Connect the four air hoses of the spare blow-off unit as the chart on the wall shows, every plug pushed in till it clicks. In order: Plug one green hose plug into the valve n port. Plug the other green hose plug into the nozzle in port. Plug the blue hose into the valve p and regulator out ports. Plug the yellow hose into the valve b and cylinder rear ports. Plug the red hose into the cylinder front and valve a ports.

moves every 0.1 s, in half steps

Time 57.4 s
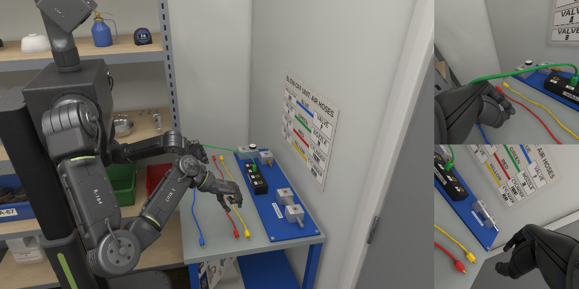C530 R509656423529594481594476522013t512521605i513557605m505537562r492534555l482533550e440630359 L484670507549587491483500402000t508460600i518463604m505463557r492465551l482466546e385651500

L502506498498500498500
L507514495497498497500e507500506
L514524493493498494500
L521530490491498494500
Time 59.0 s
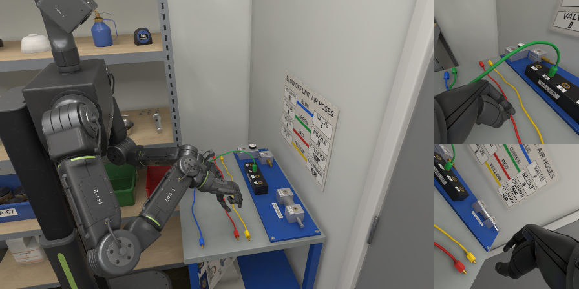C530 R509656423529594481594476522013t512521605i513557605m505537562r492534555l482533550e440630359 L499681491560577479498475403000t508460600i518463604m505463557r492465551l482466546e400650501

L516490454e526492465
R498498502 L514490458496498499500e519492463
L509490469e513492470
L505494479
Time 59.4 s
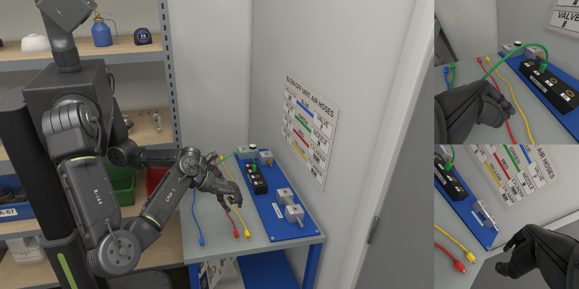C530 R509656423529594481594476522013t512521605i513557605m505537562r492534555l482533550e440630359 L502680484561577478500473404000t508460600i518463604m505463557r492465551l482466546e404649496

L502496490t502498500i500503499
Lt504487495i502514493
Lt506477488i504523485m500500499r500499499l500500499
L498498502i505520486m500500498r500499498l500500498
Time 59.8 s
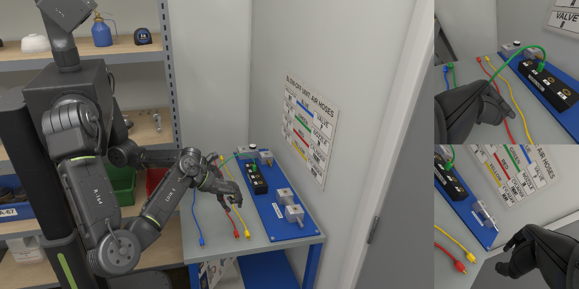C530 R509656423529594481594476522013t512521605i513557605m505537562r492534555l482533550e440630359 L502680484561576478499473404000t508453598i517473599m505463557r492465550l482466545e404649495

Lt504493497i503505498m500500498
Lt504504502i501490506m500500498r500499498l500499498
Lt503510504i500485508m500500498r500499498
Lt503510503i501488505r500500499
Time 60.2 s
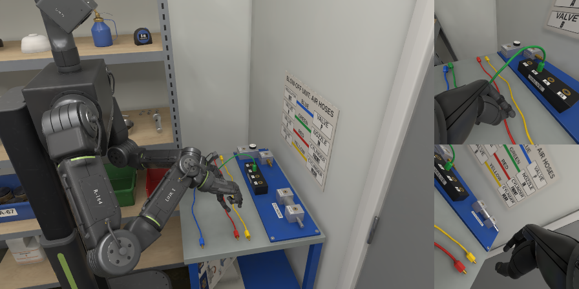C530 R509656423529594481594476522013t512521605i513557605m505537562r492534555l482533550e440630359 L502680484561576478499473404000t508455599i517468601m505462555r492464548l482465543e404649495

Lt502508503m500501500r500501501l500500501
Lm500501502r500501502l500501502
L498494502502502498500t501505502i501495503l500500501
L496486501505504497500t501511502i500489504m500501503r500501502l500500501
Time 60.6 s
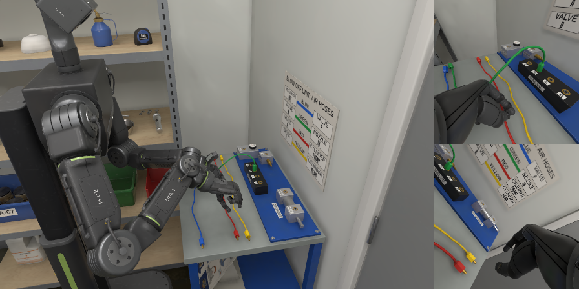C530 R509656423529594481594476522013t512521605i513557605m505537562r492534555l482533550e440630359 L502679484561576478499473404000t508461601i518461604m505463556r492465550l482466544e404649495

L494470501510506490500t501518503i499482504m500500505r500502503l501502503
L490450500518512484500t501518502i498482502m500500505r500502504l501501505
L487434501527516479500t501511501i498486500m500500504
L483428504533520479500t502505500i499492499
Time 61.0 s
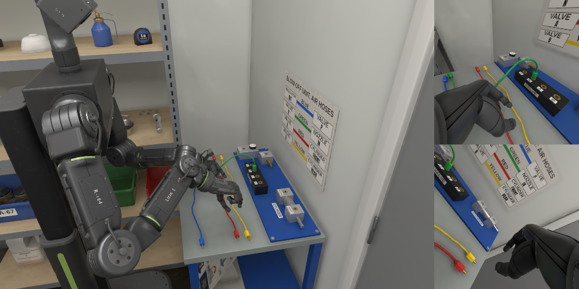C530 R509656423529594481594476522013t512521605i513557605m505537562r492534555l482533550e440630359 L501672484565574482491484402012t509479603i516444608m505463562r492467554l482467549e402649496

L479432512537522482500i499497498r500500501l500500501
L475440519540522486500t502500501i499499499e473508529
L475454529542520495500i498500500r500499501e469506520
L473466539542520505500e467506511
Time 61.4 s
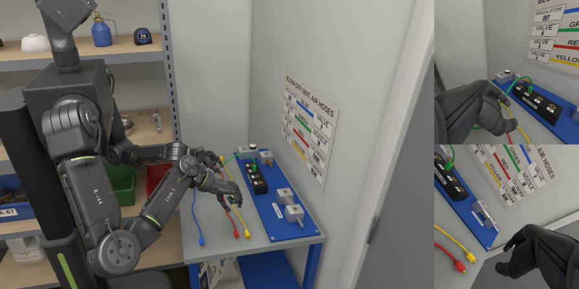C530 R509656423529594481594476522013t512521605i513557605m505537562r492534555l482533550e440630359 L498663487568573490479506402014t512480604i514442606m505463562r492467555l482467550e398651501

L471476547542518514500r500499501e465504502
L469486555540516521500t500499500i499500499e462502494
L468494560539516525500t501499500i499501499e464502494
L467500566539514529500e467500493
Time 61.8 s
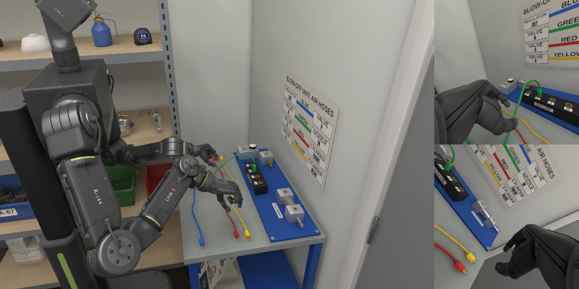C530 R509656423529594481594476522013t512521605i513557605m505537562r492534555l482533550e440630359 L493661496558581500468524408013t512479604i513443606m505463562r492466555l482467550e392651501

L466504570538514531500e471500500
L465508572536514533500e471500500
L464512576536514533500e470500507
L464518578538512531500
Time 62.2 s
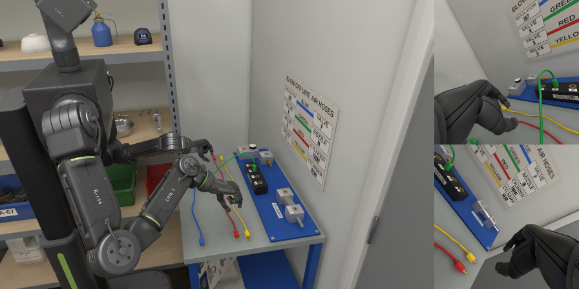C530 R509656423529594481594476522013t512521605i513557605m505537562r492534555l482533550e440630359 L487662507543589513455534417012t513479604i513443605m505463562r492466555l482467550e387651501

L461522581539512529500
L461524581539514529500
L461524581537514529500
L460526577536514531500
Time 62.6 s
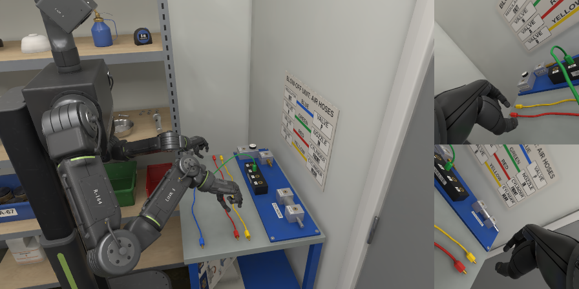C530 R509656423529594481594476522013t512521605i513557605m505537562r492534555l482533550e440630359 L481666520530591529443541429012t513479604i513443605m505463562r492466555l482467550e382651509

L461528571534514530500
L465528566534512532500
L468526560531512536500e485494531
L472526553526512539500e488498510
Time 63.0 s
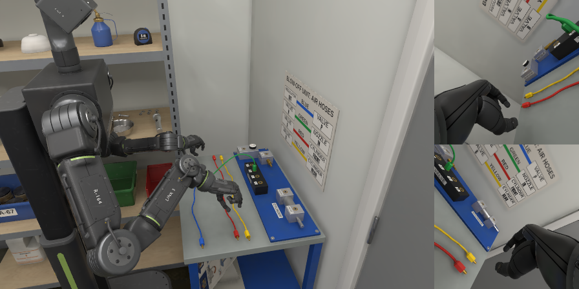C530 R509656423529594481594476522013t512521605i513557605m505537562r492534555l482533550e440630359 L475671531516589543431541441012t513479604i513443605m505463562r492466555l482467550e378650517

L473524545523512542500e491500494
L475524539521512544500e496500491
L476522535519512543500e503500503
L479520530517514545500e509500506
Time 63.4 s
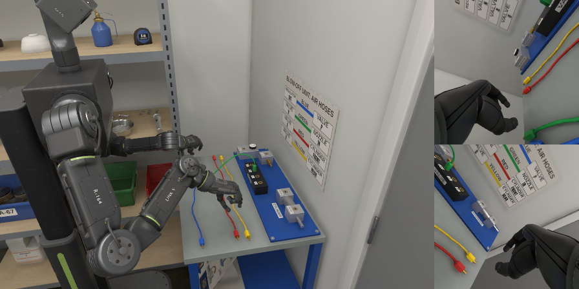C530 R509656423529594481594476522013t512521605i513557605m505537562r492534555l482533550e440630359 L471674537501586552420531449012t513479604i513443605m505463562r492466555l482467550e377650516

L480520524514514546500e513502497
L483518521514514546500e516504483
L484518517512512546500e517506471
L484518515510512545500e520506468
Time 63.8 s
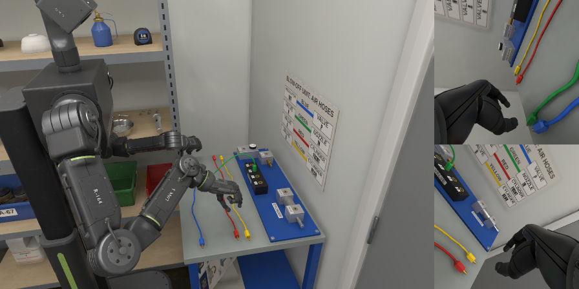C530 R509656423529594481594476522013t512521605i513557605m505537562r492534555l482533550e440630359 L467678541482579559410511458012t513479604i513443605m505463562r492466555l482467550e379650515

L485520513509512543500e520506468
L487522511508510537500e516504473
L490520508506508528500e514502476
L493516505e507502477
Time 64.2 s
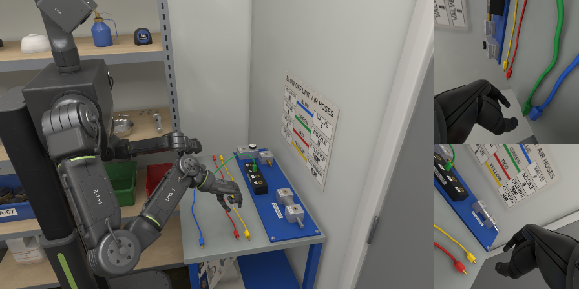C530 R509656423529594481594476522013t512521605i513557605m505537562r492534555l482533550e440630359 L465681543470572563407494463012t513479604i513443605m505463562r492466555l482467550e382651510

L496512501502502509500e505500479
Le501500486
hold
hold
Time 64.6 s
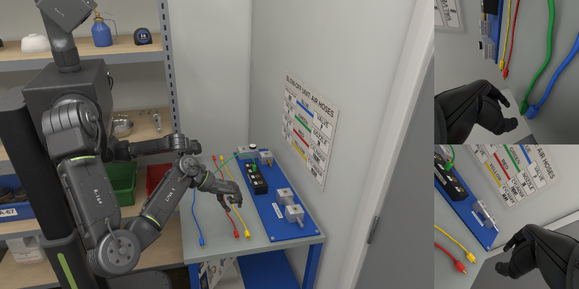C530 R509656423529594481594476522013t512521605i513557605m505537562r492534555l482533550e440630359 L465682543469570564407492463012t513479604i513443605m505463562r492466555l482467550e382651508

hold
L497510503500504500500
L495518503498508500500
L497528505498512500500
L501530504498510500500
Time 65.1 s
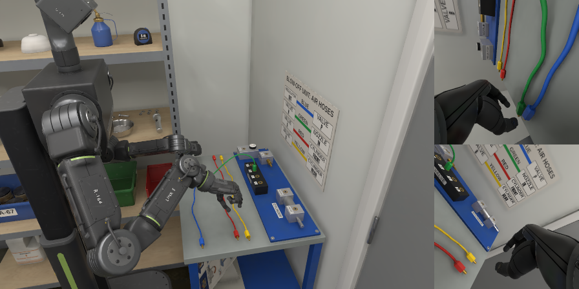C530 R509656423529594481594476522013t512521605i513557605m505537562r492534555l482533550e440630359 L465684543471571564406492466012t513479604i513443605m505463562r492466555l482467550e381651509

L509524504500508500500
L520516504
L528508504
L530502505
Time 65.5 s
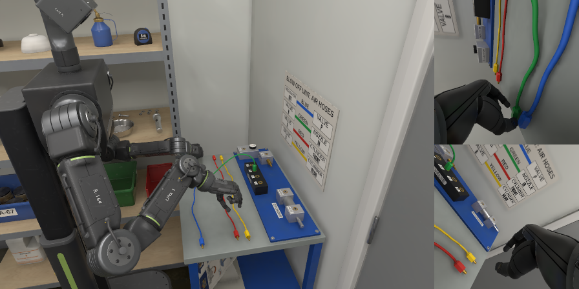C530 R509656423529594481594476522013t512521605i513557605m505537562r492534555l482533550e440630359 L468688544473570566405492470013t512479604i513443605m505463562r492466555l482467550e383651510

L522494503500502498500
L513484499500506498500
L503474495500516500500
L496468491500526500500
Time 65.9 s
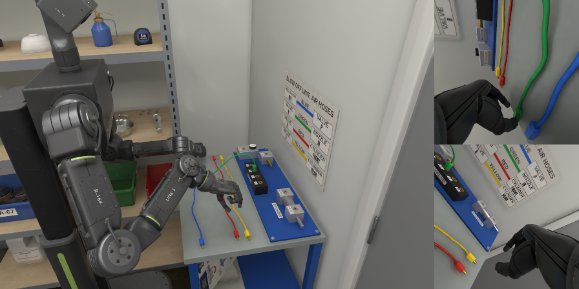C530 R509656423529594481594476522013t512521605i513557605m505537562r492534555l482533550e440630359 L471686544474571566405492471012t512479604i513443605m505463562r492466555l482467550e385651511

L494472490500528500500
L494478492500524500500
hold
hold
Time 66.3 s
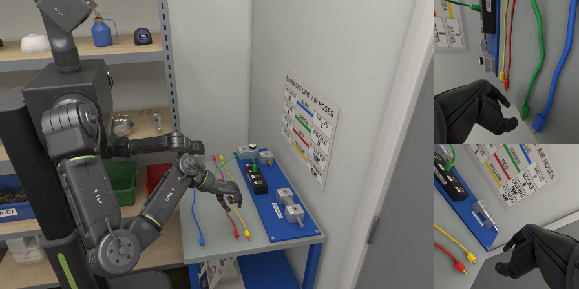C530 R509656423529594481594476522013t512521605i513557605m505537562r492534555l482533550e440630359 L470682543484570569401492485012t513479604i513443605m505463562r492466555l482467550e380650514

hold
hold
L492508500500496498500
L488518499500490498500
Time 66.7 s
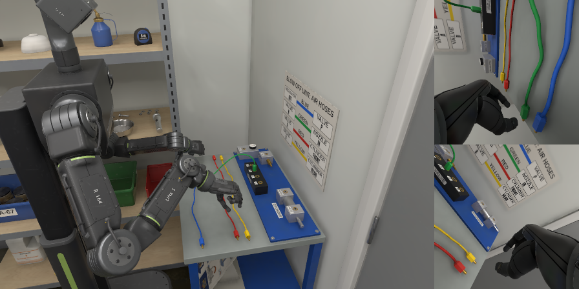C530 R509656423529594481594476522013t512521605i513557605m505537562r492534555l482533550e440630359 L470683543484570569401492485012t513479604i513443605m505463562r492466555l482467550e380650514

L485528501500490500500
L488532499498490500500
L492530500
L496526501t500498500i500503500
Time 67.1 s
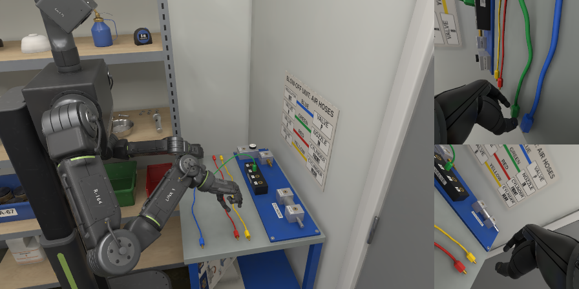C530 R509656423529594481594476522013t512521605i513557605m505537562r492534555l482533550e440630359 L469687543481571568402492481012t513479604i513443605m505463562r492466555l482467550e380650512

L498518502t500496500i500505500
L498512502t500496500i500505500
Lt500496500i500506500
Lt500496500i501506500
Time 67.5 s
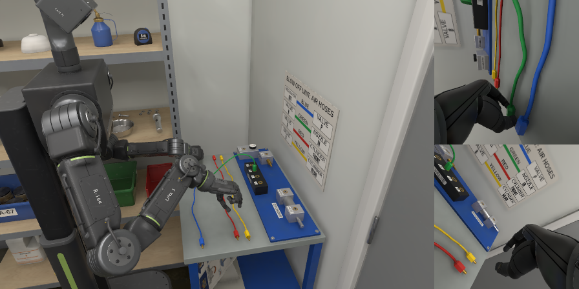C530 R509656423529594481594476522013t512521605i513557605m505537562r492534555l482533550e440630359 L469689543481571568402493480006t512475604i513448606m505463562r492466555l482467550e380650512

Lt500501500i500504499
Lt501493498i502510496m500500499r500500499
Lt502484494i503518492m500500497r500500497l500500498
Lt503477491i504522490
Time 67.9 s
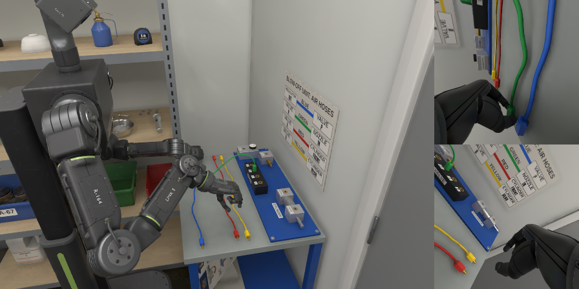C530 R509656423529594481594476522013t512521605i513557605m505537562r492534555l482533550e440630359 L469689543481571568402493480004t513474604i513451605m505463561r492466554l482467549e380651512

Li504519492m500500497l501500498
Li504520491m500500497r500500498l501500498
Lt503480492r500500498
L498496502498500500500m500500497r500500498l500500498
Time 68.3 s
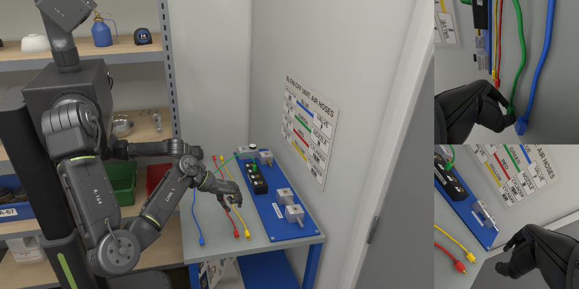C530 R509656423529594481594476522013t512521605i513557605m505537562r492534555l482533550e440630359 L469689543481571568402493480002t513472604i513451605m505463557r492466551l483467546e380651512

L498486500495500497500
L498468500487498493500m500500498r500500498l500500498
L500444500478496487500t502486495i503515494m500500498r500500498
L502424500471496481500t501493498i501509497m500500498r500500498l500499498
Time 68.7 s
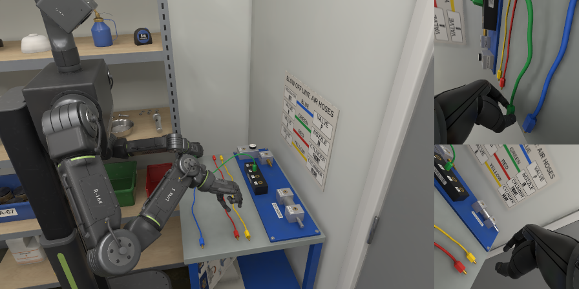C530 R509656423529594481594476522013t512521605i513557605m505537562r492534555l482533550e440630359 L469684542483577562402495480003t513472604i514451605m505463555r492466549l482467544e379650512

L504412501466494478500m500500498r499499498
L506410501463494475500t502491498i501510497m500499498
L510410502463492471500t502488497i502512496l500499499
L512414503463488471500t502485495i502514494r500499499
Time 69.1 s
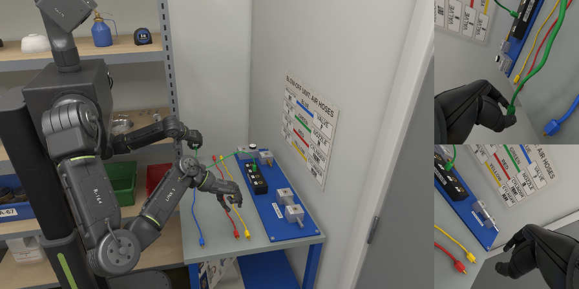C530 R509656423529594481594476522013t512521605i513557605m505537562r492534555l482533550e440630359 L470671542493589545403505476004t513473604i513451605m505462552r491465547l482465543e378650513

L516420502464486469500t502487495i502512495e521502507
L520426502463484471500t502489496i502510496r500499500e524502520
L522434503465484472500t502492497i502508497r500499500e525500532
L526440504465482472500t502492498e527498535
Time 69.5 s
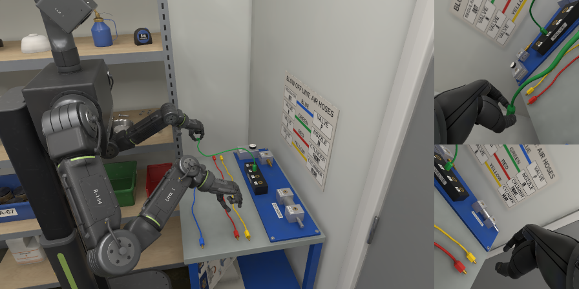C530 R509656423529594481594476522013t512521605i513557605m505537562r492534555l482533550e440630359 L474659542505596527407514466004t513473604i514451605m505462552r492464547l482465543e382651515

L528446504465480474500e529496533
L532450505465478474500e532496530
L534456504466474476500e535496526
L538462504466472476500e540498515
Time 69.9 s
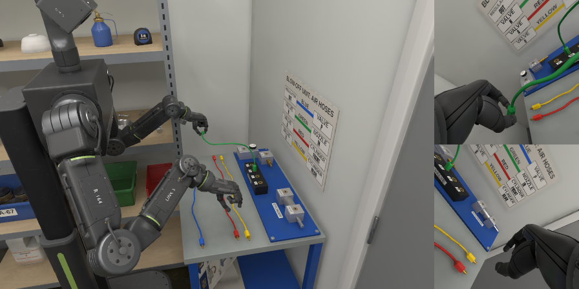C530 R509656423529594481594476522013t512521605i513557605m505537562r492534555l482533550e440630359 L480652542517598510415519451004t513473604i514451605m505462552r492464547l482465543e387650520

L542468503468470478500
L546474504468470478500
L551480503469468481500
L555486502471468483500
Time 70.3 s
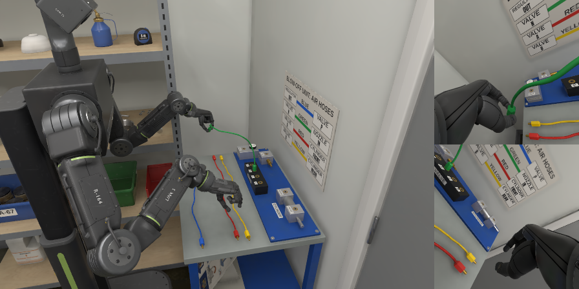C530 R509656423529594481594476522013t512521605i513557605m505537562r492534555l482533550e440630359 L488648542527596497427518434004t513473604i514451605m505462552r492464547l482465543e395650518

L561492502471464485500
L572498500472464488500t503488497i501510497
L582504498472462488500t503486496i501512496e582484465
L594512494474462488500t503484494i501515494e579480487
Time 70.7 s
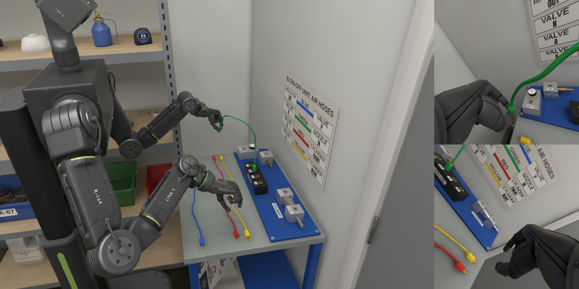C530 R509656423529594481594476522013t512521605i513557605m505537562r492534555l482533550e440630359 L500648542535593488443511419003t513472604i514450605m505462552r492464547l482465543e407649511

L602520492474462488500t503483494i502518493e577476503
L610528492477462485500t503481493i504519492e576472509
L617534491479464483500t503481492i504521491e576468509
L620538488482466480500i504520491e571464520
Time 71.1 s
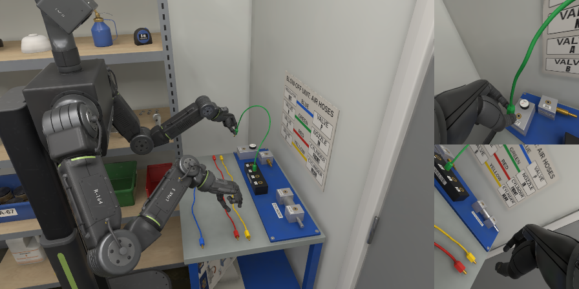C530 R509656423529594481594476522013t512521605i513557605m505537562r492534555l482533550e440630359 L518653541545588484461504408003t514472604i513451605m505462552r492464547l482465543e419645512

L623542483483468474500e571460532
L621546482484472470500e569454538
L621548482487474466500e574448537
L610546484489478467500e574444525
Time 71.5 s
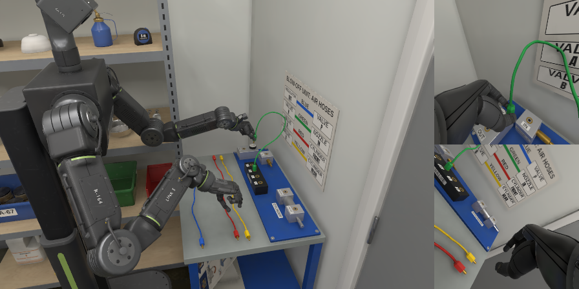C530 R509656423529594481594476522013t512521605i513557605m505537562r492534555l482533550e440630359 L537659538558580485474501403002t514472604i513451605m505462552r492464547l482465543e430638517

L589542487492484472500
L564536490493490478500
L536526494
hold
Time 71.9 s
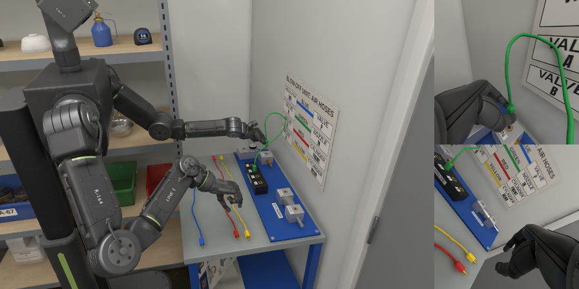C530 R509656423529594481594476522013t512521605i513557605m505537562r492534555l482533550e440630359 L550665536569571487482500402002t514472604i513451605m505462552r492464547l482465543e439631517

hold
L498502502t501487496i503515494
Lt500494498i502509497
hold
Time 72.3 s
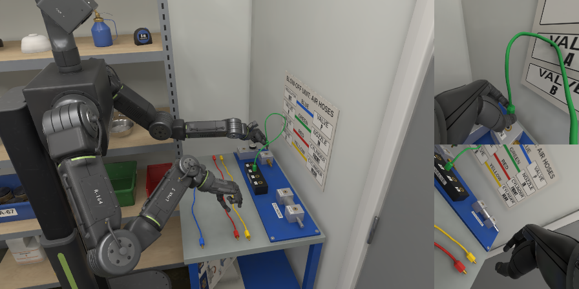C530 R509656423529594481594476522013t512521605i513557605m505537562r492534555l482533550e440630359 L550666536570570487482500402004t513473604i514450605m505462552r492464547l482465543e440631517

Lt500492498
Lt501492498
hold
L498498500500498500500
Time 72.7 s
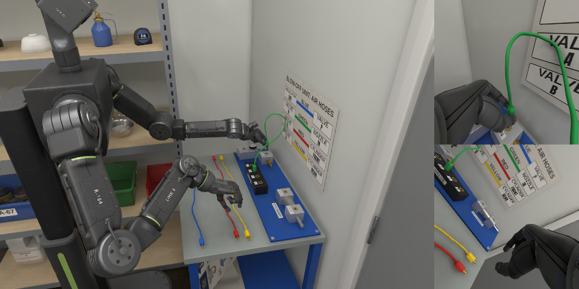C530 R509656423529594481594476522013t512521605i513557605m505537562r492534555l482533550e440630359 L550666536570570487482500402004t513473604i514451605m505462552r492464547l482465543e440631517

hold
L498498500
hold
L496500501
